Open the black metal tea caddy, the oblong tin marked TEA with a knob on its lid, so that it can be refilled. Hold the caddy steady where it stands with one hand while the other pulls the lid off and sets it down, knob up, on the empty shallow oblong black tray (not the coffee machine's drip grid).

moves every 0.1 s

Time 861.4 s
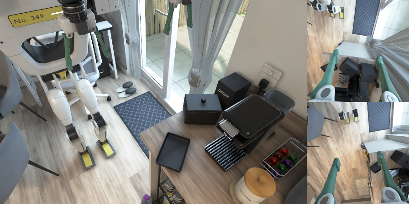C546 R440601397500600500584500554124e370515376 L527604468500600500584500554124e495509534

L500500500500500500460
R503501500502502499500 L501500498501503500460
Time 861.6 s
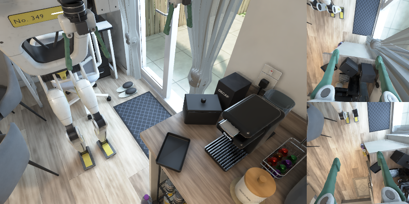C546 R440601397500600500584500554124e370515376 L527604468500600500584500554123e495508534

R509503501504505498500e498501497 L503500494502507499460
R514506501507508497500e498502495 L504500488502511498460e503496484
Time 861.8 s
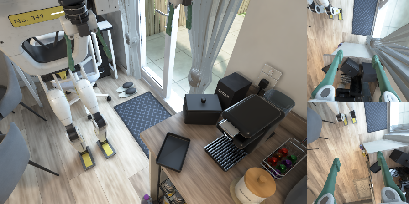C546 R442602398502600504587496550124e369515376 L528604467501600502588498548092e495507531

R518507501510510496500e498506489 L505499485503515497460e507499482
R521507501511512495500e499513483 L507499485504517497460e506498479
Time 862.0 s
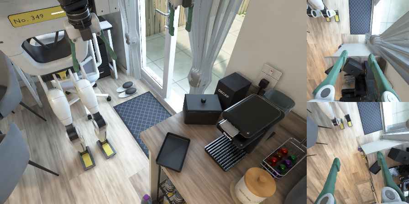C546 R447603398506599511590490542124e369516374 L529604463504600504593495537064e497507527

R523508502511512495500 L507500484504517498473
R523508502512512495500 L507500483503518497500e503496477
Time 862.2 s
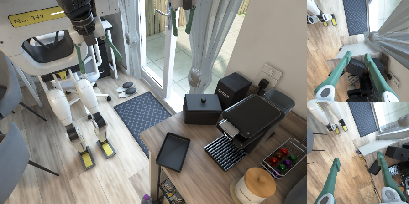C546 R450605399509598517593485535124e370521370 L530604461505600506596493527044e497506522

R523508502512513494500 L507499483503518497500e506500480
R522508502512513494500 L506499484504518497500e503499479
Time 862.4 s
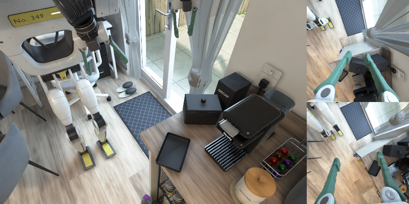C546 R455606399515596525595479524124e370526365 L532604457508599508599491513044e499506517

R522508502512512494500 L507500484504518497500e501498479
R523507502511513494500 L507499483503518497500e504501482
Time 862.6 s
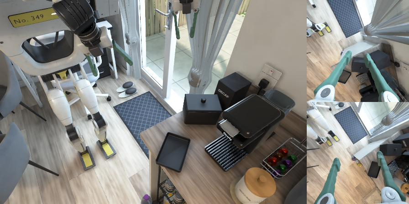C546 R462609399523592533596472510124e370532360 L534604452513599510599488496044e499505512

R523507502511513495500 L507499483503517497500e503501482
R523508502512513495500 L507500484504517497500e500498481
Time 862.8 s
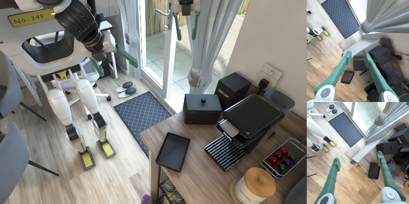C546 R467610400530588538595469497124e370538356 L535604449516598511597486482044e500505508

R523508502512512494500 L507500484504518497500e503501483
R523507501512512494500 L507499483504518497500e504503485
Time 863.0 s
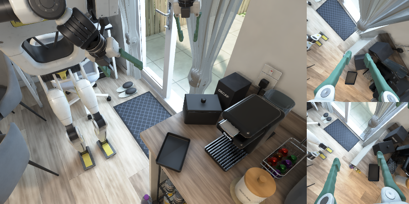C546 R472612400537583542593466486124e369545352 L537604445520597511594485468044e500505504

R523507502512513494500 L507499483504518497500
R523507502511513494500 L507499483503518497500
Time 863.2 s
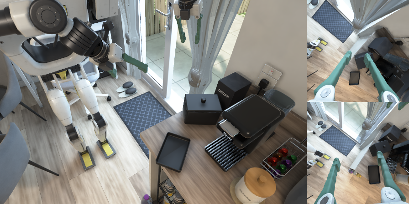C546 R476613400543578545590464476124e369552349 L538604442522597512590484458044e500506500

R522507501511513495500 L506499483503518497500e502503488
R523507501512513495500 L506499484504518497500e505505489
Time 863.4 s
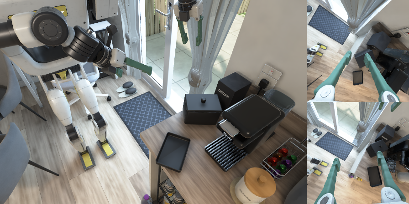C546 R481615401550573547586464465124e368558347 L539603438526596511582484446044e500506497

R524508501512513494500 L508500484504517497500e501502488
R524507501511513494500 L508499483503517497500e500501489
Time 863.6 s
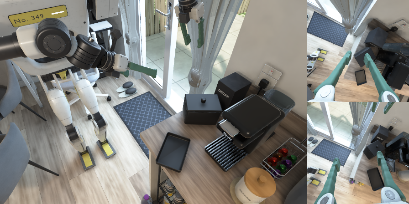C546 R487617401559565548579464450124e368566346 L542603434530595510572484432044e500506494

R522508501511513494500 L506500483504518497500e503504490
R522506502512512494500 L506498483504518497500e504505491
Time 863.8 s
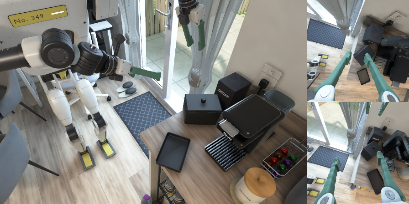C546 R492618401566558547572466440124e368573345 L543603430533594508561485422044e501507492

R522507501512512494500 L507499483503518497500e504506492
R523508500511513495500 L507500483503518497500e504506494
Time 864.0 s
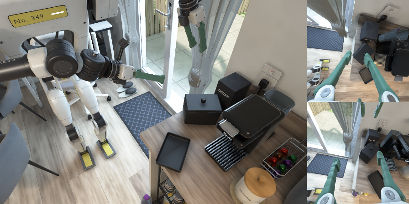C546 R497620401573551546565469431124e368580345 L544603426536593506550486414044e502508490

R523508501511513495500 L507500483504518497500e505506493
R523507501511513494500 L507499482504518497500e504505493
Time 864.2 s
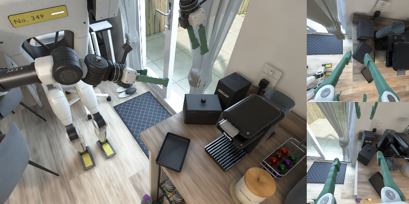C546 R503622401579545542557473422124e369587346 L546603422539592504537488408044e503510488

R523507500512513494500 L507499483503518497500e503504494
R523508500512513494500 L506499483503518497500e503505496
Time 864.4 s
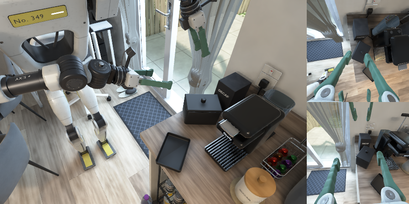C546 R508623401584538538548479415124e370594348 L547602418541591500524490403044e503511487

R523507500511513494500 L507499483503518497500e504505496
R522507501511513495500 L507500483504518497500e504505495
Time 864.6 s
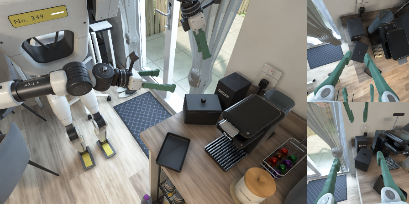C546 R513625401589532533539484409124e371601351 L549602415543590497510493401044e504512486

R522506501512513495500 L507499482503518497500e503504495
R521508500511513495500 L506500483503517497500e503504496
